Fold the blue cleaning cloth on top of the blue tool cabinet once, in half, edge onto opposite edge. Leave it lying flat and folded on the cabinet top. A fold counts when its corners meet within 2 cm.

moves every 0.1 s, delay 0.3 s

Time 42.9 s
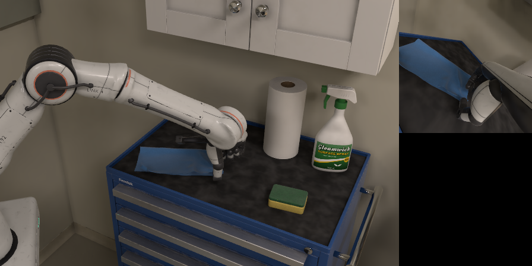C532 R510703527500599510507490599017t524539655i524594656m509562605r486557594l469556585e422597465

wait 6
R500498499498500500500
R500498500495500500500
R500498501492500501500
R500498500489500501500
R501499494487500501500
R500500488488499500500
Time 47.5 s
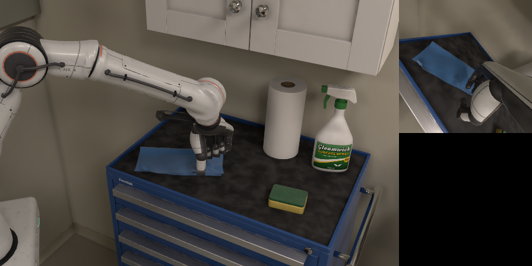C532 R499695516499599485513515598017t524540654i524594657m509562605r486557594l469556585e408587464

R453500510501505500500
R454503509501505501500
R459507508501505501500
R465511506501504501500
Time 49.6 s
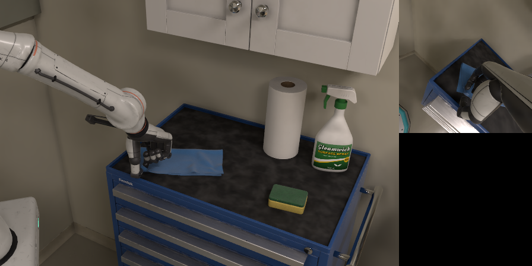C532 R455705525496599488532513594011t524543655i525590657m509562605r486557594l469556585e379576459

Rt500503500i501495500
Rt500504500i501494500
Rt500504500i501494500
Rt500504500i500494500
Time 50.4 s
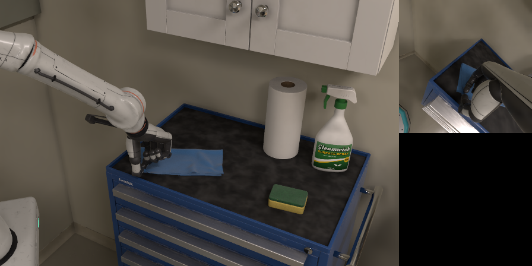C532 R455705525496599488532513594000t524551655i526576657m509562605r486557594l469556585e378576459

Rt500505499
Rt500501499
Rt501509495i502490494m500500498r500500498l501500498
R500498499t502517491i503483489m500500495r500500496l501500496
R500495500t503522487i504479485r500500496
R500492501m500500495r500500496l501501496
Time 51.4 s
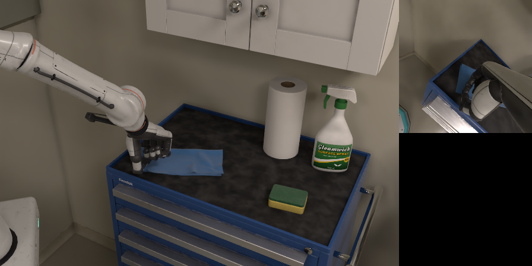C532 R455704526496599488532513594000t524556654i527572656m509562600r486557590l470556581e378576459

R493507505m500500496r499501496l500501497
R495510502m500501496r499501497l500501497
R496508500m500501497r499502498
R498504499m500501498r500502498l500501498
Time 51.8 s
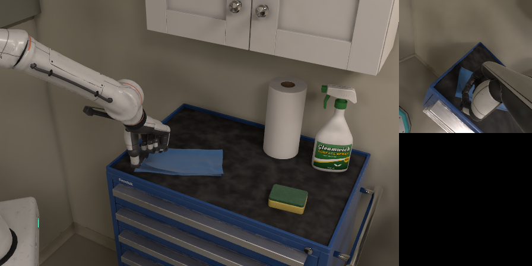C532 R453700529496599488532512594000t524556654i527572656m509562594r486558584l470558576e376575458

R499501499
Rr500502499
hold
hold
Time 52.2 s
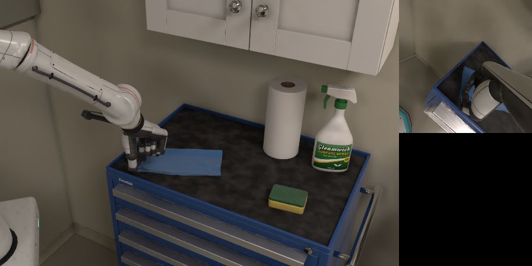C532 R451704529495599488532513594000t524556654i527572657m509563590r486559581l469559573e377576459

hold
hold
R500500499
hold
hold
R500499499
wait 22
Rt503515491i503487490m500500502r500499502l501499502
Rt501500497i500504497m500500506r499500505l502496504
Rt500486501i498518500m500500509r500499508l501497510
Rt500483503i497520501m500498512r500497511l501498510
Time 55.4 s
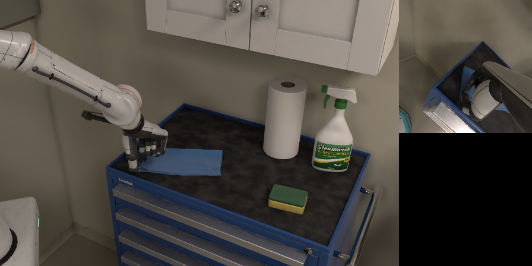C532 R452704529496599488532512594000t524556654i527572656m509564589r486561580l469560572e377576459

Rt500485503i498516502m500499509l500500506
Rt500495500i499506500m500499505l500500503
Ri500501500m500500502r500500502
Ri500499500r500500501
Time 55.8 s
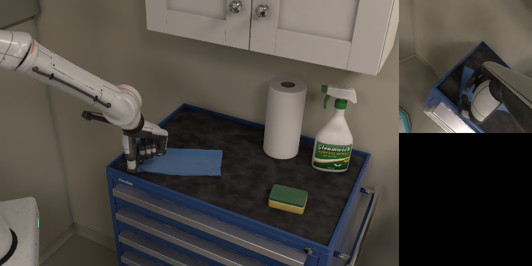C532 R452704529496599488532512594004t524548654i526584656m509563597r486560587l470556580e377576459

hold
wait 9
R500497501499500500500
R500494503497500501500
R498495500495500501500
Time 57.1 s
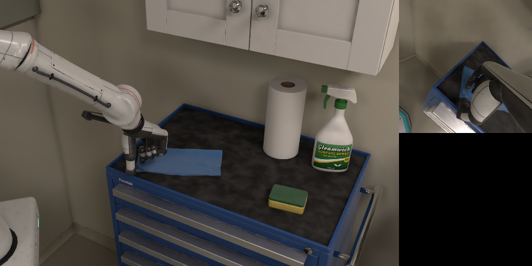C532 R452704529496599488532512594017t524540655i524593656m509562605r486557594l470556585e377576459

R495498493494500502500
R494500486495500502500
R494501482497500501500
R494502482
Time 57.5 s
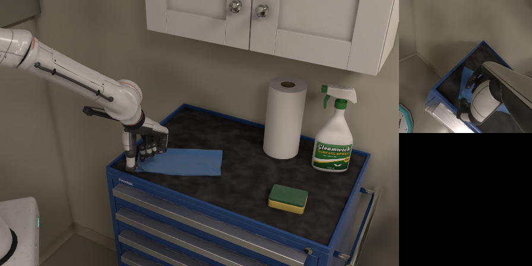C532 R451703530495599484532517593017t524540655i524593656m509562605r486557594l470556585e377576460

R495502486499500500500
R496502490
R498501493
R499500495
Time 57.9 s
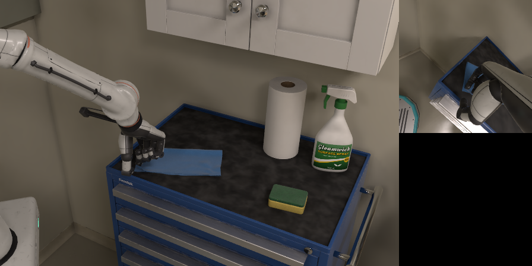C532 R449703523493598480532521592017t524540655i524593656m509562605r486557594l470556585e375575458

hold
hold
hold
R499500500
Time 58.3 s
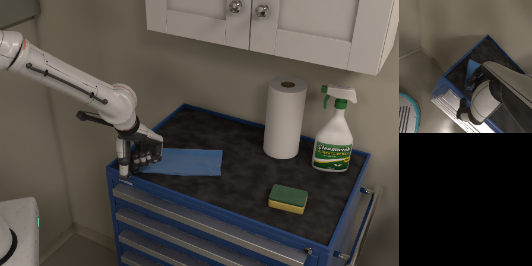C532 R448704520493598479532522592017t524540655i524593656m509562605r486557594l470556585e374575457

R499501499
R499503499
R500503499
R500503499
hold
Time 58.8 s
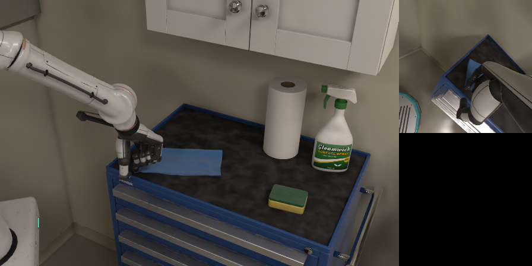C532 R448704520493597479532522592017t524540655i524593656m509562605r486557594l470556585e374575457

R499503498
Ri499502502
hold
hold
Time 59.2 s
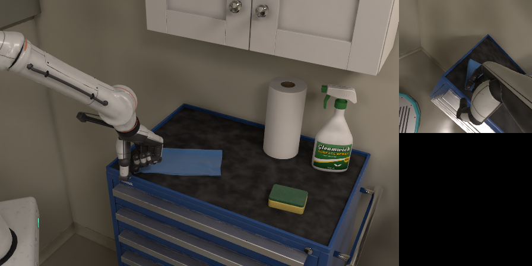C532 R448705520493598479532522592016t524540655i525592655m509562605r486557594l470556585e374575457

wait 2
R500496499t500496500i499508502
R499491498t498490504i497515506
R499483498t497489508i497515508
R499475498501500500500i498507506
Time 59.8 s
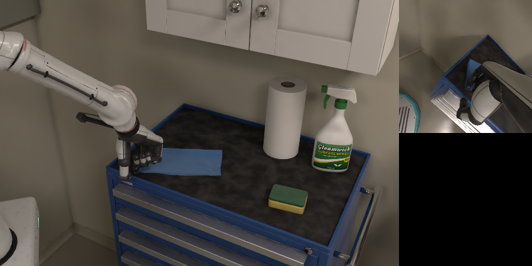C532 R448705520493598480532521592016t524540655i524592656m509562605r486557594l470556585e374575457

R498466496502500500500i500500503
R496460493503500499500i500497501
R494458489504500499500t500500501
R492460486504500499500t500499501i500499500
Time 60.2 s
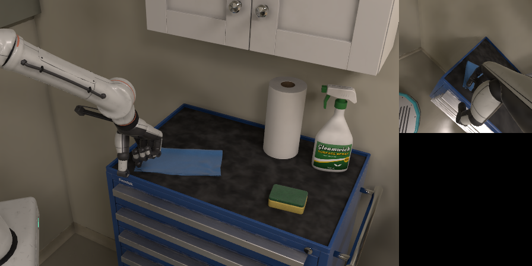C532 R448700520493598479532522592035t522529661i521608664m509562605r486557594l470556585e370575455

R492465484503500499500
R491471484503500500500
R492479485502500501500
R493483487501500500500
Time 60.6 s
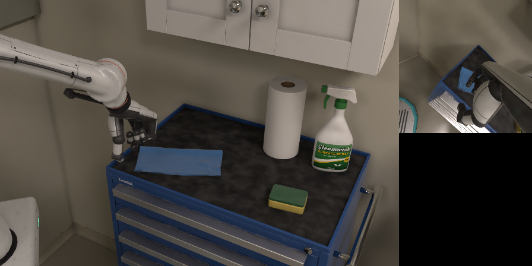C532 R446681516496599486532515593035t521528664i521606665m509562605r486557594l470556585e357575448

R495488490501500500500
R496492493
hold
R500499498
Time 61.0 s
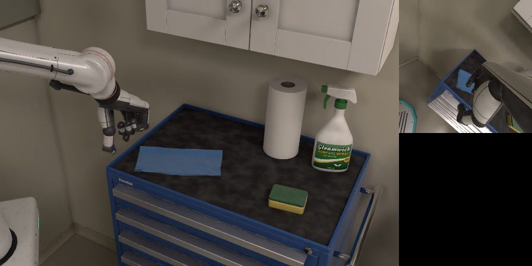C532 R443671511497599490533510594035t521527664i521606665m509562605r486557594l470556585e346576444

hold
hold
hold
hold
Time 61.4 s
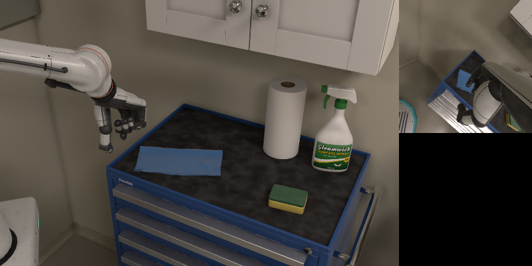C532 R441668508497600491533509594035t521527664i521606665m509562605r486557594l470556585e344577443

hold
hold
hold
hold
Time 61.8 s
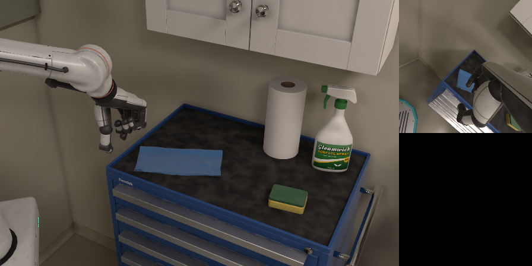C532 R441668508497600491533510594035t521527664i521606665m509562605r486557594l470556585e344577443

hold
hold
hold
hold
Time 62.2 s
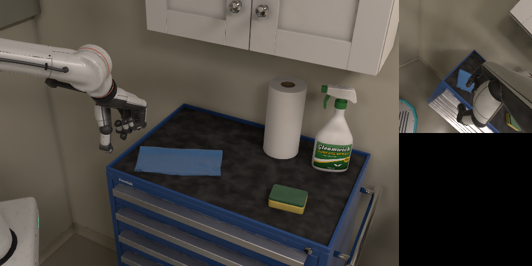C532 R441668508497600491533510594035t521527664i521606665m509562605r486557594l470556585e344577443

done
